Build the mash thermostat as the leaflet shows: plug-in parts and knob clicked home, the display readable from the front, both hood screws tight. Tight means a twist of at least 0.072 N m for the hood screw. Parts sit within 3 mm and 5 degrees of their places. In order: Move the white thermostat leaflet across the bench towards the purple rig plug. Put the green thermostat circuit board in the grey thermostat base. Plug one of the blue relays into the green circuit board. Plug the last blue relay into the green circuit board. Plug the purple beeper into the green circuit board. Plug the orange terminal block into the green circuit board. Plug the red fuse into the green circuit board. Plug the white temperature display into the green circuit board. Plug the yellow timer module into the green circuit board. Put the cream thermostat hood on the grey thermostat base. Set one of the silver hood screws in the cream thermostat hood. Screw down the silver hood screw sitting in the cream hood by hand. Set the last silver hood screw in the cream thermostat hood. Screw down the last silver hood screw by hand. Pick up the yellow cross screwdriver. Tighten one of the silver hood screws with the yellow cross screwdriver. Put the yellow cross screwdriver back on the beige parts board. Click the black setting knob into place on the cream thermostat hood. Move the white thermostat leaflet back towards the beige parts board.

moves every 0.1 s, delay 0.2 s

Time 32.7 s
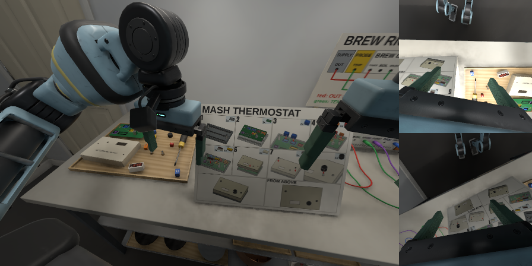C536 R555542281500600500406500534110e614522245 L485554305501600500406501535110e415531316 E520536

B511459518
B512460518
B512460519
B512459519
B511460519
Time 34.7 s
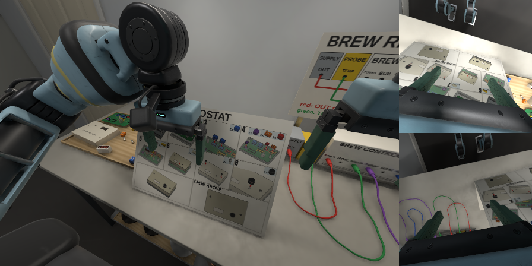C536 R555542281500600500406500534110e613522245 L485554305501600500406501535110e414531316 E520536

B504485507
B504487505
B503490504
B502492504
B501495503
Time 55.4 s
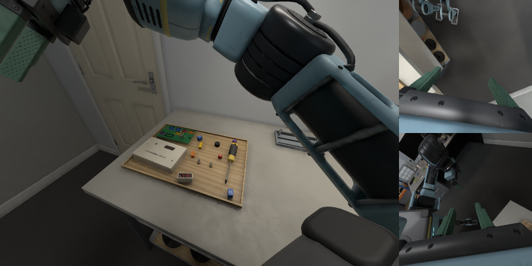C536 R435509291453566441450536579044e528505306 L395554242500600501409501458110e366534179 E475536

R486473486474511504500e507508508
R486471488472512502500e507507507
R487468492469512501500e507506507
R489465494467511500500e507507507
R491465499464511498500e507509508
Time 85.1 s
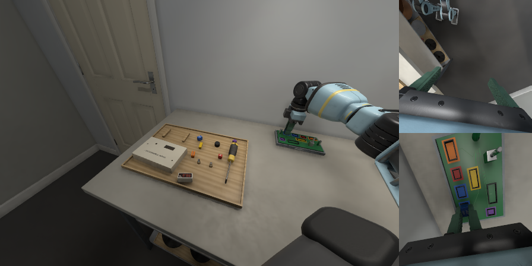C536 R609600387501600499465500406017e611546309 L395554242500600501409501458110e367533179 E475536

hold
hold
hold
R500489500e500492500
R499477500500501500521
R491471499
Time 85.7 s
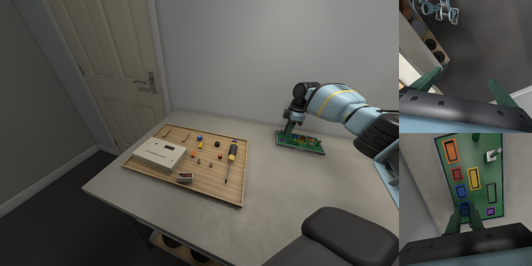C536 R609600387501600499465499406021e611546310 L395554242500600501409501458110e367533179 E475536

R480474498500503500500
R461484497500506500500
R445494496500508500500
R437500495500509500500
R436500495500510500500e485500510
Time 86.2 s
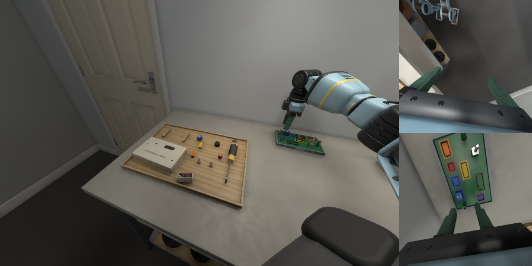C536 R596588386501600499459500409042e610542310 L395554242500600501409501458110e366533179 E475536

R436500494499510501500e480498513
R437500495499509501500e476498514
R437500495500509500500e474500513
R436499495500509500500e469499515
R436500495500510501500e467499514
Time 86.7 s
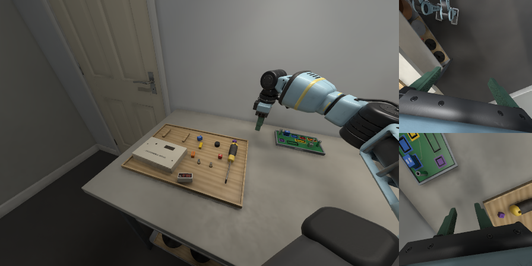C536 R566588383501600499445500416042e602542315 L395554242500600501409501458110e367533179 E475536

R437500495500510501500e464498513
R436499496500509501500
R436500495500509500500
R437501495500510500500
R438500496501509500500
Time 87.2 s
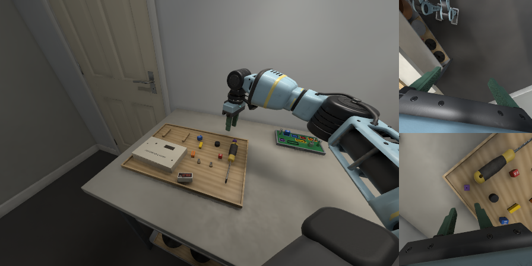C536 R532588380500600499431500427042e583541322 L395553242500600501409501458110e367533179 E475536

R444501496501508500500
R453503496500507501500
R473508498500504501500
R490512500e491502500
R499509501
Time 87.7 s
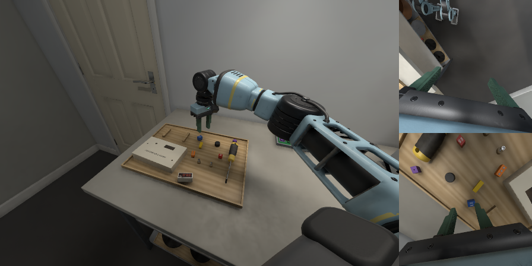C536 R501588377500600500421500439042e558541325 L395554242500600501409501458110e367533179 E475536

hold
R500500499500500500500
hold
hold
R501510499500501500492
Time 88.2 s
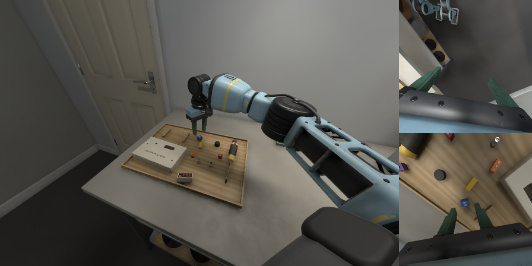C536 R498592377500600500420500440042e555542325 L395554242500600501409501458110e367533179 E475536

R501520497
R501523498
R501517500
R500509500
R500503500
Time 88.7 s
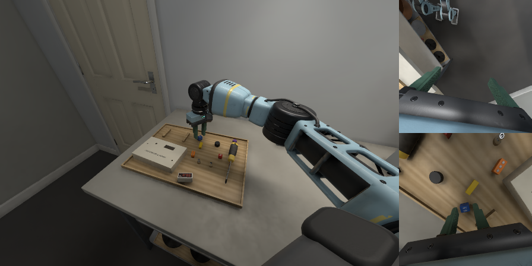C536 R498599376500600500419500441034e557546325 L395554242501600501409501458110e367533179 E475536

hold
R500500500500500500466
hold
hold
hold
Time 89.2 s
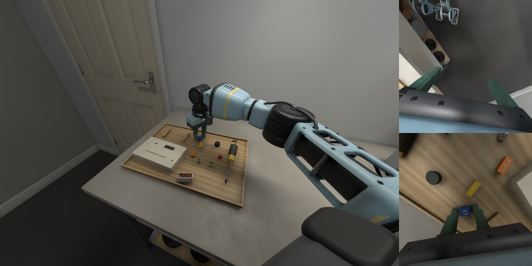C536 R498601376500600500419500441021e557547325 L395554242500600501409501458110e367533179 E475536

hold
hold
R500487500
R501474500
R505465500
R512466500500502500500
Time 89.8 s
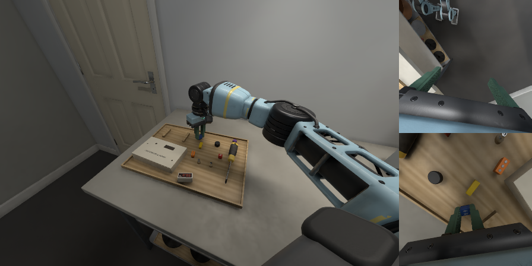C536 R498595376500600500419500441021e557544325 L395554242500600501409501458110e367533179 E475536

R531475502500507500500e527486500
R550488502500513500500e545493499
R562496503499516500500e554499495
R567500503499516500500
R568501503499516500500
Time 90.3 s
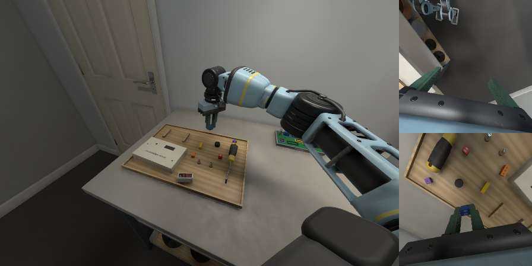C536 R518585377500600500411500455021e574539324 L395554242501600501409501458110e366533179 E475536

R568500503500516500500
R569501503500516500500
R567500504499516500500e539500482
R568500504499517500500e535499482
R567500504500516499500e531500482
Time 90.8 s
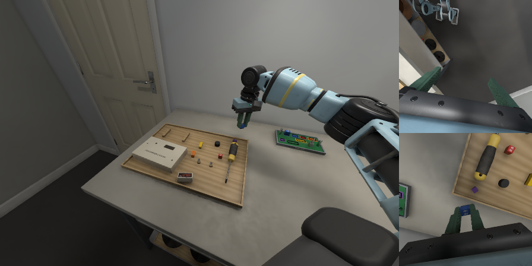C536 R551584379499600500402500480021e595541318 L395553242501600501409501458110e367533179 E475536

R569502503500516499500e529501482
R568500504500516500500e524499483
R567500504500516500500
R567499504500516500500
R565501503500516500500
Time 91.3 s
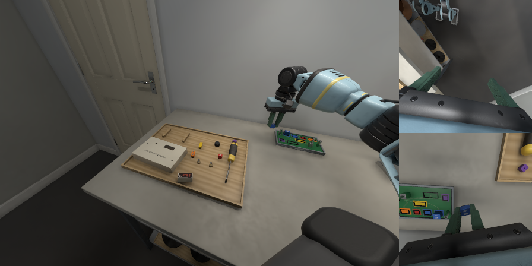C536 R591585382500600500401500514021e613541308 L395554242500600501409501458110e367533179 E475536

R560503503500515499500
R543511503500510499500
R523519502500505499500
R509522501
R502519501
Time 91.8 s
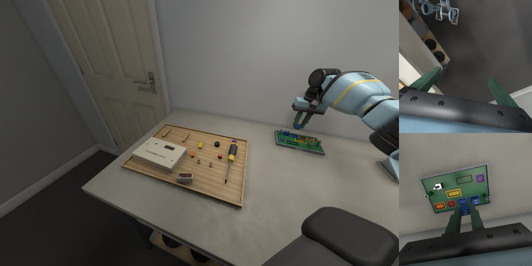C536 R617589383500600499406500535021e615543306 L395554242500600501409501458110e367533179 E475536

R499511500
hold
R500500500
hold
hold
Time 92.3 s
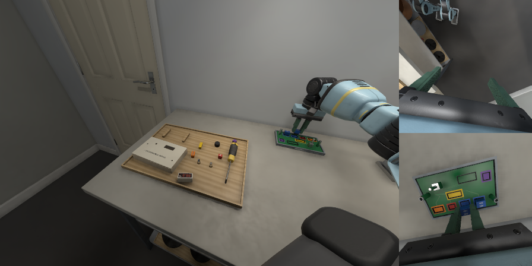C536 R618595383500600500406500535021e616545306 L395554242501600501409501458110e367533179 E475536

hold
R500505500500501500500
R500510499500502499500
R501511499
R501509500
R500507501
R500506500
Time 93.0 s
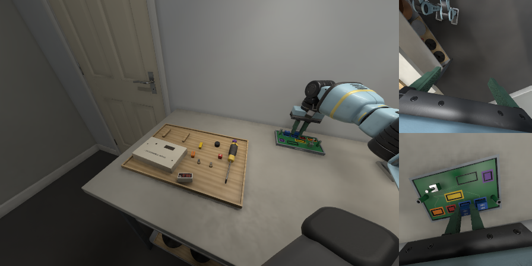C536 R618598383501600500407501536021e616546306 L395554242500600501409501458110e367533179 E475536

R500503500
R500500501
R500498501
R500496501
hold
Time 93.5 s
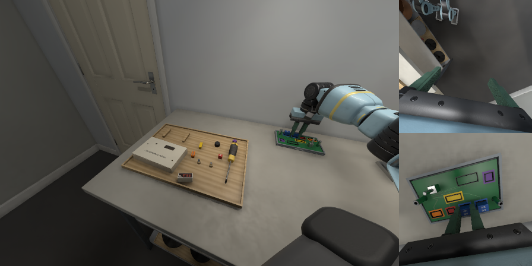C536 R618599383501600499407501536021e616546306 L395554242501600501409501458110e367533179 E475536

hold
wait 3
R501501500
R501502500500500500515
R500502501500500500506
hold
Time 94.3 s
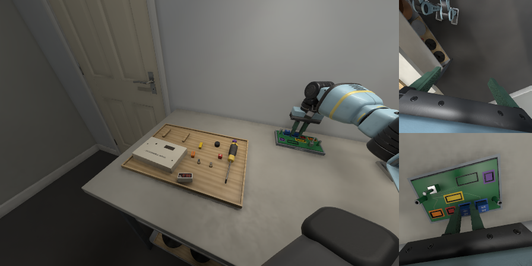C536 R618599383501600499407501536021e616546306 L395554242500600501409501458110e367533179 E475536

R500500500
hold
hold
hold
R500487500e500492500
R497475499500500500508
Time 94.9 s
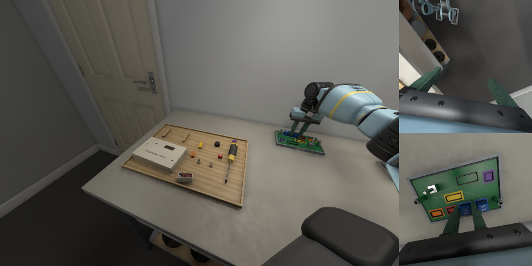C536 R618599383501600499407501536027e616546306 L395554242500600501409501458110e367533179 E475536

R483474497500503500500
R467481495500507500500
R450490493500511500500
R438496491500514501500
R433500490499515501500e494498505
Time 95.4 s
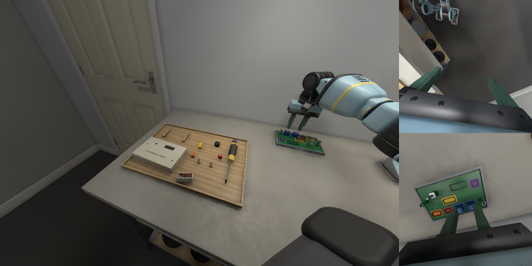C536 R605588381501600500411501545035e617543305 L395554242500600501409501458110e366533179 E475536

R431500490499515501500e488499509
R432499490500515500500e483500514
R432500490500515500500e479500516
R432501490499515501500e475499517
R434500490500515501500
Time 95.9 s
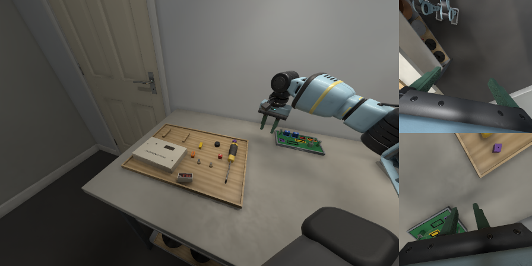C536 R573588376501600500425501566035e612543308 L395554242500600501409501458110e367533179 E475536

R438500491500514501500
R447503492500512500500
R468508495500507500500
R488512498
R499509500
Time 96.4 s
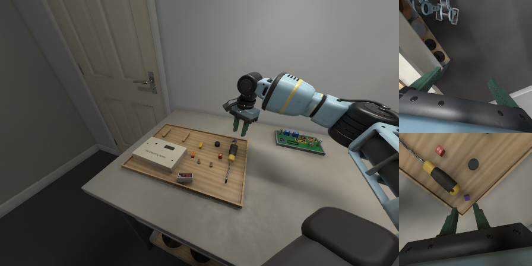C536 R540590371501600500443500582035e597543318 L395554242501600501409501458110e367533179 E475536

R500504500
hold
hold
hold
hold
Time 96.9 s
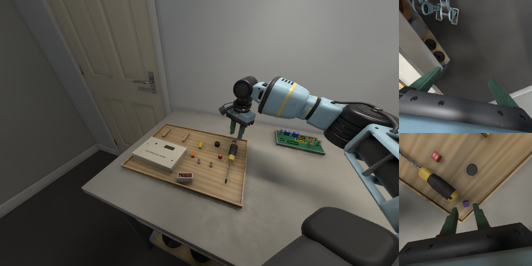C536 R540592371500600500443500582035e597544318 L395554242501600501409501458110e367533179 E475536

hold
R501510502499500500492
R501520503499499500500
R501523502
R500517500
R500509500
R500503500
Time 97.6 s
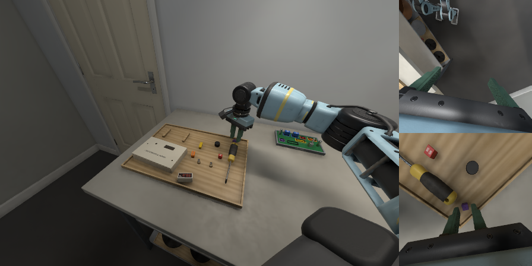C536 R540600371500600499442501582027e596548318 L395554242500600501409501458110e367533179 E475536

hold
R500500500500500501473
hold
hold
hold
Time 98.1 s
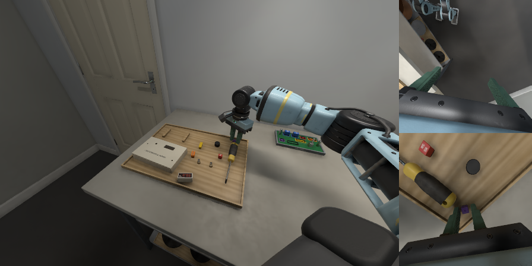C536 R540601372499600499442500582014e597548318 L395554242501600501409501458110e367533179 E475536

hold
hold
R500487500e500491500
R500474500
R504466500500499500500
R511468500500498499500
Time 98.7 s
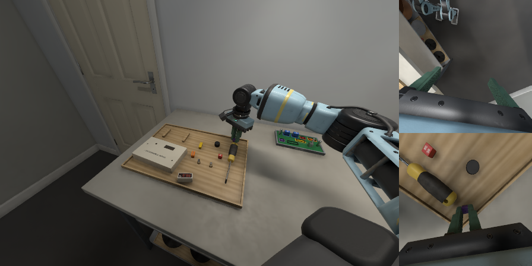C536 R540596372499600500442500582014e596545318 L395554242500600501409501458110e367533179 E475536

R530475502500492500500
R548488502500485500500
R561496503500482500500
R565499504500481500500e532497480
R567500504500481500500
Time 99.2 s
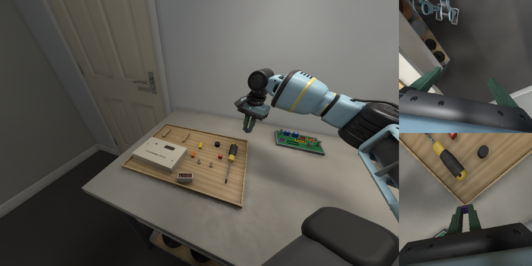C536 R558585373500600500428500570014e606543313 L395554242501600501409501458110e366533179 E475536

R566500504501481500500
R564502504501481500500
R558504503501483499500
R541511503501488499500
R521519502500494499500
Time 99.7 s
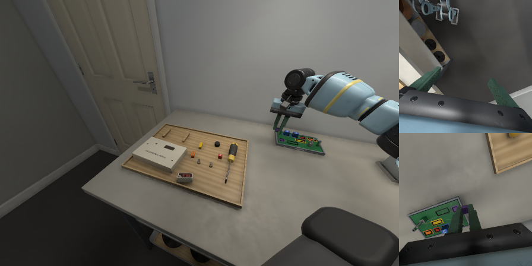C536 R593586375499600500409500541014e619543303 L395554242501600501409501458110e366533179 E475536

R507522501
R502519500500499500500
R500511500
hold
hold
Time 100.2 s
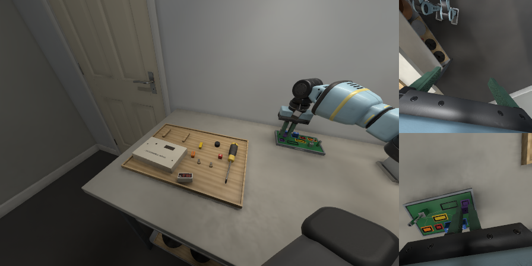C536 R599595376500600500407500536014e621545301 L395554242501600501409501458110e367533179 E475536

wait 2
R500505500
R500510501500500499500
R500511501
R500509501
R500507500
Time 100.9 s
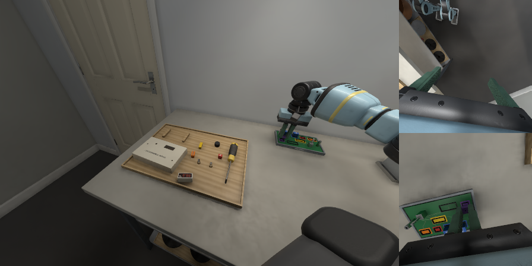C536 R598598376501600500407501536014e621546302 L395554242500600501409501458110e367533179 E475536

R500506500
R500503501
R500500501
R500498501
R500496500
